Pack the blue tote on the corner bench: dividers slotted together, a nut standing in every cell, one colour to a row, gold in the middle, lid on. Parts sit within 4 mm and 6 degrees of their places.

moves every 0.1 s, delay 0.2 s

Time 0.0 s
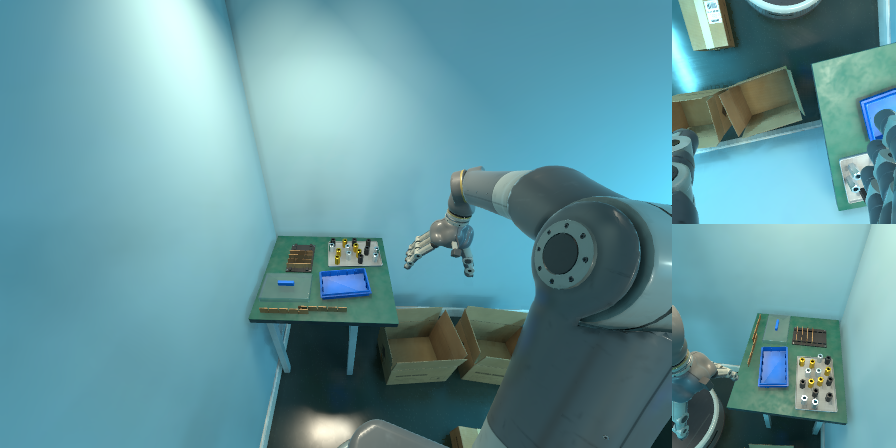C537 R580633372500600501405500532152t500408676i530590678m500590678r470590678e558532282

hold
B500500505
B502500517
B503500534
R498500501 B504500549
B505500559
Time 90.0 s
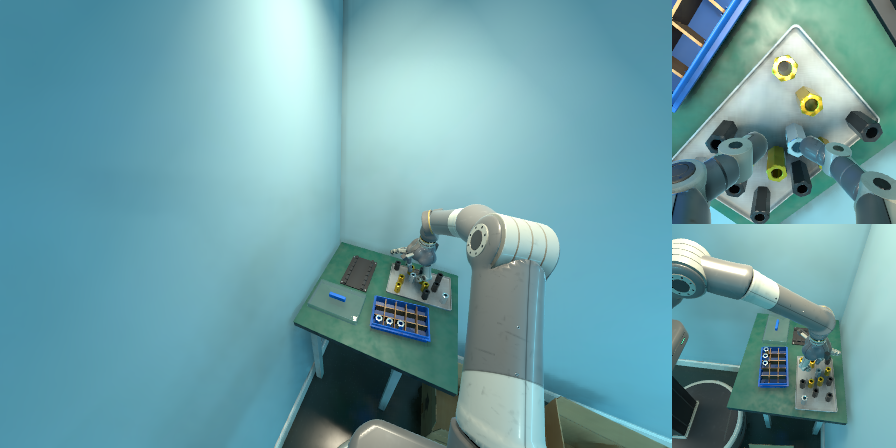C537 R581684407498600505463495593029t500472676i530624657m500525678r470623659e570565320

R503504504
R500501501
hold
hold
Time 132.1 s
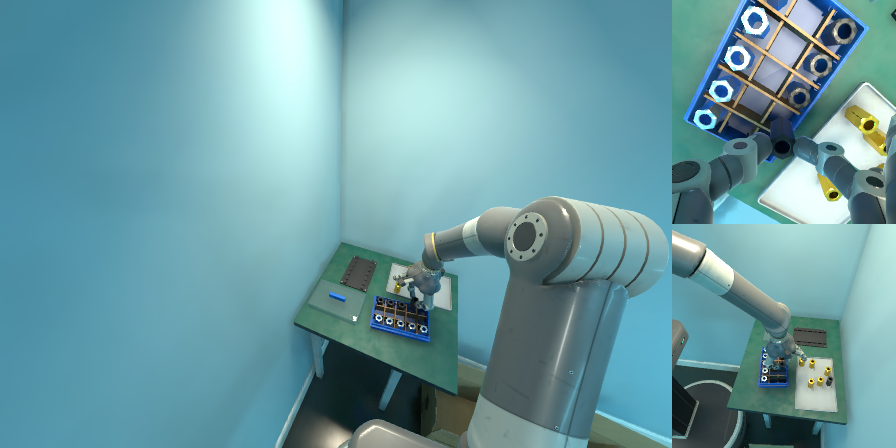C537 R572681372499600506475494597018t500477675i530603674m500518677r470594676e566543299

R500516500
R500511500
R500505501
R500501500
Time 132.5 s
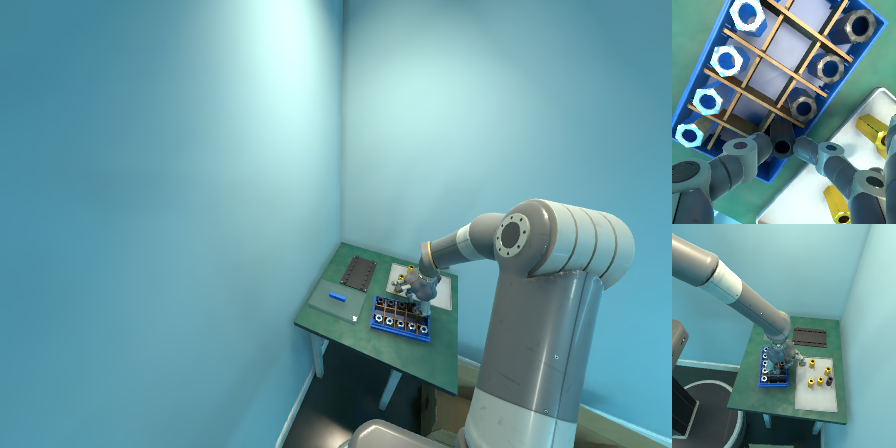C537 R572690373499600506476494597018t500477675i530603674m500518677r470594676e567547304

hold
hold
R500500500t500510497i500504497m500486495
Rt500503499i500502499m500495499
Rt500499500i500501500m500501500
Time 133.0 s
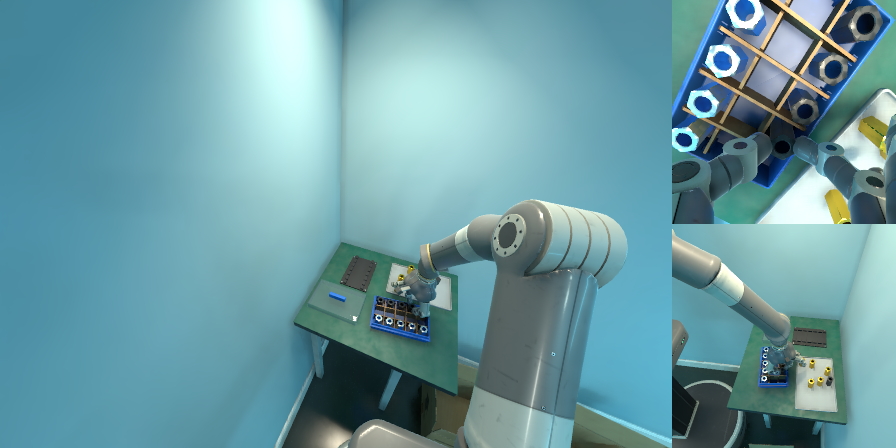C537 R572691373499600506476494597018t500477675i530603674m500518677r470594676e567548305

Rt500498500m500502500
Rt500497500m500503500
Rt500497500i500499500
Rt500498500i500507496m500503500r500509496
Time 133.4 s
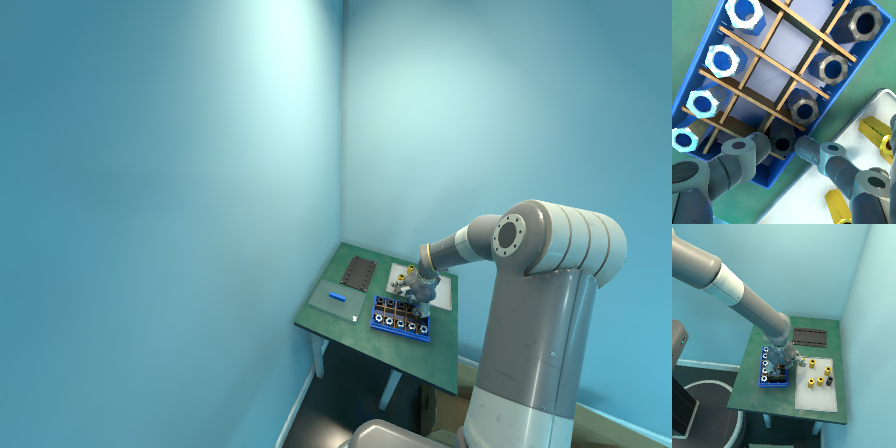C537 R572691373499600506476494597022t500475675i530602674m500521678r470594676e567548305

Ri500514490m500503500r500519490
R500499500i500517488
R501491501500498500500m500502500r500516489
R504482504500496500500i500509492r500513490
R513479514500490500500i500506495r500510492
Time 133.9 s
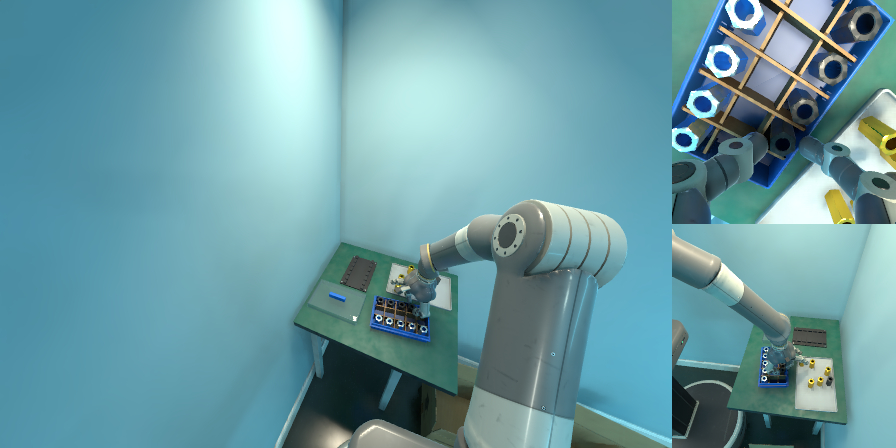C537 R572691373499600506476494597028t500473676i530614666m500524678r470610668e567548305

R521482524500484500500r500506495
R526488532499482500500i500503498r500504497
R528493535499481500500
R527500533500482500500
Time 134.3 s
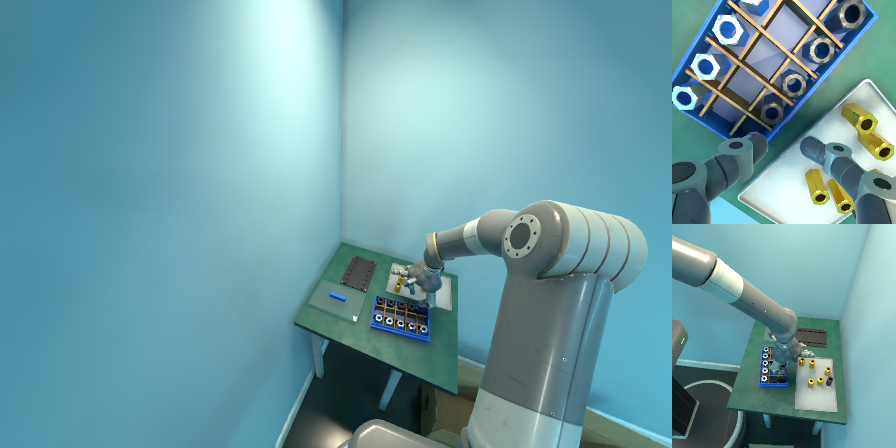C537 R577683379499600506462494592029t500473676i530624658m500525678r470622659e571548303

R525504529500485500500
R520507523500488500500i500502498
R515509519501490500500
R510510512501492500500
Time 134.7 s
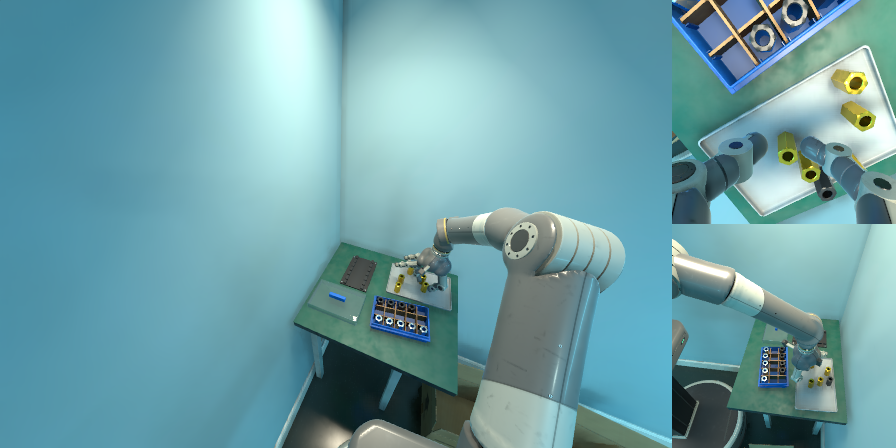C537 R589682393497600504438495579029t500473676i530623659m500525678r470625657e579558310

R505509507501494500500
R502505503
hold
hold
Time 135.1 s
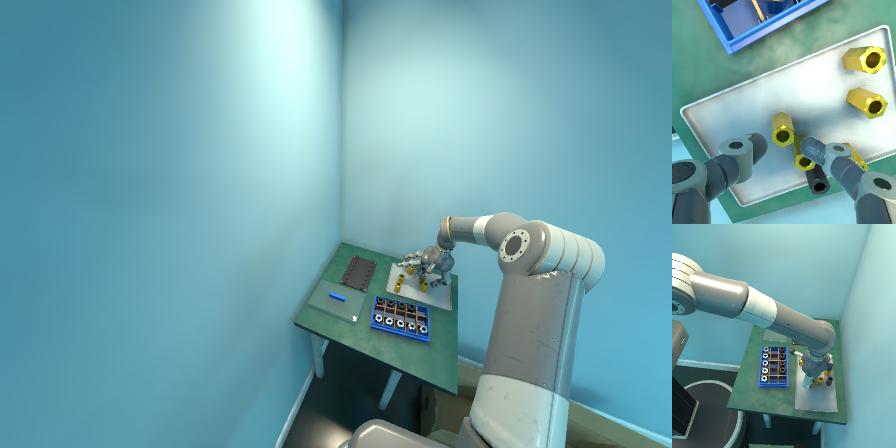C537 R594687399496600504429494570029t500473676i530623659m500525678r470625657e583565315

hold
R499507500500498499500
R499513500500496499500
R500513500
